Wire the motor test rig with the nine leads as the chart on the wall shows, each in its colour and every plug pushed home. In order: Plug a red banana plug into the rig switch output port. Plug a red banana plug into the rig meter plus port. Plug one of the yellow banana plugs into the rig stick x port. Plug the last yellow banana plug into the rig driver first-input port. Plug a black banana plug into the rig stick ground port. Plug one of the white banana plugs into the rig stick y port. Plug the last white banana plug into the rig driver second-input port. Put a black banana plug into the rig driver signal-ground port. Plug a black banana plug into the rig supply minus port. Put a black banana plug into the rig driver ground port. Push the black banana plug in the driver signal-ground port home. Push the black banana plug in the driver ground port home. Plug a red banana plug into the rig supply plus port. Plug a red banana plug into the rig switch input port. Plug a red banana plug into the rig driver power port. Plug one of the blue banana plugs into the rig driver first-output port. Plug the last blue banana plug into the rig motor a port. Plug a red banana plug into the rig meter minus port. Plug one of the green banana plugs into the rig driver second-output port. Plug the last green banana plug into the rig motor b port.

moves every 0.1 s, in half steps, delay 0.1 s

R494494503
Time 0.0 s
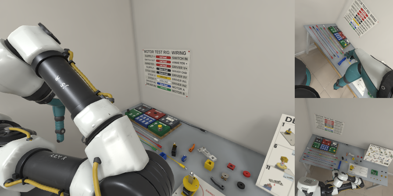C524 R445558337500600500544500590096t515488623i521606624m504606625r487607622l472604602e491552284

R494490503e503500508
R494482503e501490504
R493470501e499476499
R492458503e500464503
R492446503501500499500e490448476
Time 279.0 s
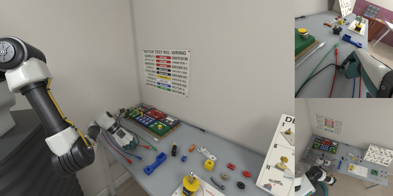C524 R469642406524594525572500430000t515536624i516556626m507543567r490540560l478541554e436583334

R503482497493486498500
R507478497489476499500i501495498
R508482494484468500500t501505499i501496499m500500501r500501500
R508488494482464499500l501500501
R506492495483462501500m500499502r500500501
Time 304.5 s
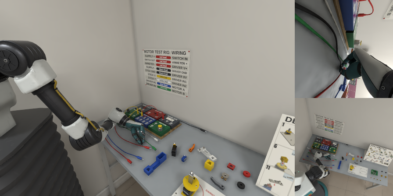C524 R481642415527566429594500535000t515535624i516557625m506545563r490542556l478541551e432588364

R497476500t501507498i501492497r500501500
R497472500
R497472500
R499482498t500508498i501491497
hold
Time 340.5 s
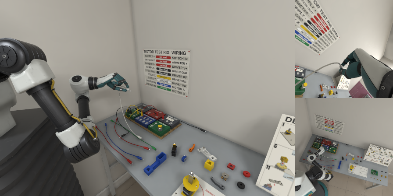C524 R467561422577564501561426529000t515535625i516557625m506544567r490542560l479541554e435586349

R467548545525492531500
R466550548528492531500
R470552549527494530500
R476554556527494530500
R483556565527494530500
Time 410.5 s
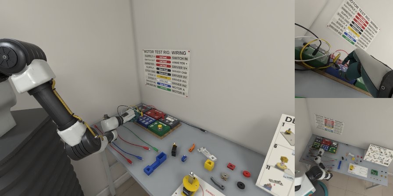C524 R472630461552570550555429544011t515528625i515565625m507544574r490540566l479539560e435587352

hold
R501500502493494495500t500497500i500503500
R503504503488484492500
R509506508483476498500
R511504514485470510500
R510504515487470518500
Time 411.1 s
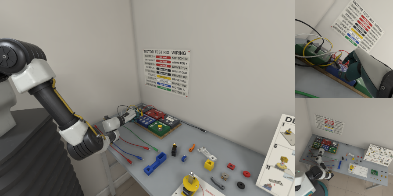C524 R472631462549572549549430553015t515525625i515568625m507544574r490540566l479539560e438585351

R504508512492472522500
R499512506495482517500
R498512504
R496510501
R497504503
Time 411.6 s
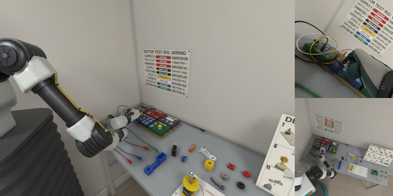C524 R473635464530580552546440566016t515525625i515568625m507544574r490540566l479539560e447581350

R497500497500492497500
R498498494500484497500
R498496491499478496500
R495496491498480494500
R494494492498482491500
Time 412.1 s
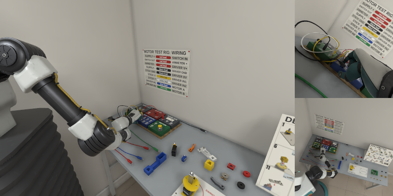C524 R473636463527580554539440569016t515525625i515568625m507544574r490540566l479539560e450578349

R492496493498484488500
R492496496497486487500
R490496498497488487500
R492496499498492491500
R494496499
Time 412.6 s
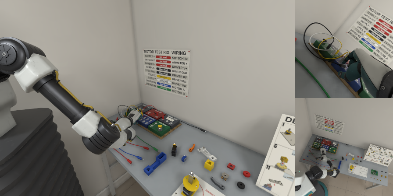C524 R472635462527578556524438575016t515525625i515568625m507544574r490540566l479539560e455575347

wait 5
R498496501
hold
hold
R494494502493500485500t500505499i500497499
R493492503486498473500t501509498i501493498m500500497r500500498l500500498
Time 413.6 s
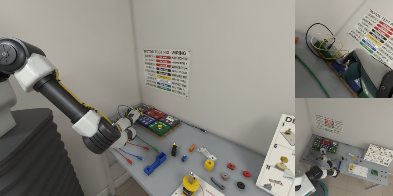C524 R471635462527578556522438575016t515525625i515568625m507544574r490540566l479539560e455575347

R491492505482496465500t500503500i500498500m499500500r499500500l500500499
R494494505481496467500t500504499i500496499m500500499r500500499l500500499
R494496505481496467500t500505499i500496499m500500497r500500497l501500497
R494496505481496467500t500496501i499502501m500500501r500500501l500500501
R494498505482496465500
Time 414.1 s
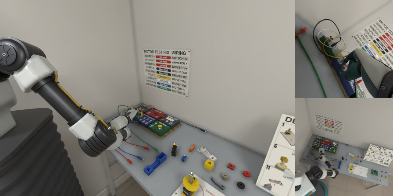C524 R471634462545576546505446584005t515533623i516562624m507544572r490540564l479539558e451578347

R494500505482496465500t500494501m500500502r500500502l500500502
R495502507482496465500m500500501r500500501
R495502507482496468500
R497502505488498479500
hold
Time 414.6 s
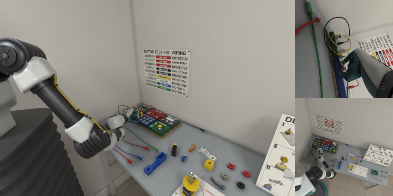C524 R471635463564567537489460591012t515527624i515566626m507543574r490540566l479539559e444582349

hold
hold
hold
R497496500t500505500i501494500
hold
Ri501494500
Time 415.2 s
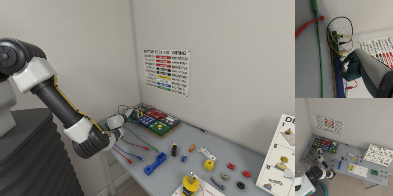C524 R471635463567565536487463592009t515530624i515564626m507543574r490540566l479539559e443582350

Rt500504500i501494500
Ri500494500
Rt500504500i500494500
Rt500501500i500496499
Rt500507498i501491497m500500499r500500499l500500499
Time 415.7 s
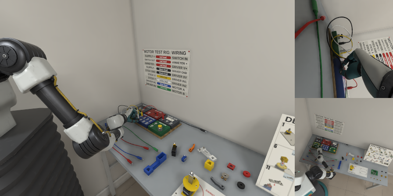C524 R471635463567565536487462592002t515534625i516557627m506543574r490540566l479539559e443582350

Rt501511497i502488496m500500497r500500497l501500497
hold
Rm500500497r500500497l501501497
Rm500500497r500500497l501501498
Rm500500497l500500498
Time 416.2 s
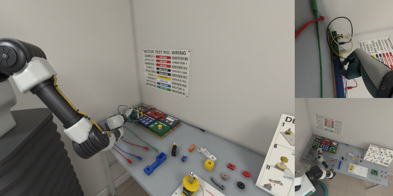C524 R471635463567565536487462592000t515534625i516556626m506543570r490540562l479540556e443582350

Rm500500497r500500497l500500498
hold
Rm500500497r500501497l500501498
hold
Rm500500497r500501498l500501498
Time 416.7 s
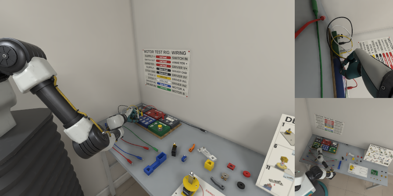C524 R471635463567565536487462592000t515534625i516556626m507544566r490540558l479540553e443582350

hold
hold
R498490501502504506500m500501499r499501499l500501499
R500484500507510512500
R500480500512514521500
R500484500514518527500m500501499r500502499
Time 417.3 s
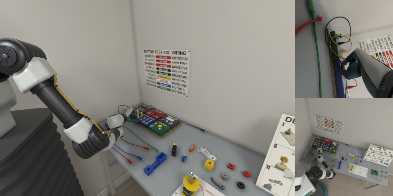C524 R471633463565567536491460591001t515534625i516556626m507544563r490541556l478542551e443582350

R500484500515520529500
R502486499515522529500
R502486499515520529500
R502486499517520530500
R503484500517522530500
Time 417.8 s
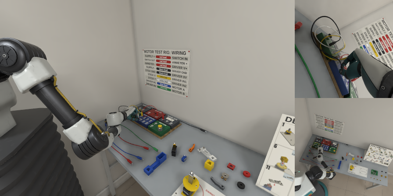C524 R471631463554577535516450585001t515534625i516555626m507545563r490543556l478542551e443583349

R504484499515522529500
R504484499515522529500
R506484498515520529500
R507484499515520529500
R509484498515520529500
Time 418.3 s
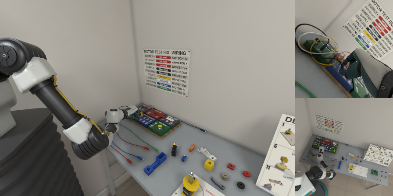C524 R472628463539584538543446572001t515534625i516555626m507545563r490543556l478542551e443582349

R510486500517520527500
R512486498517522527500
R513486500515522529500
R512488498517520530500
R510490500517520530500
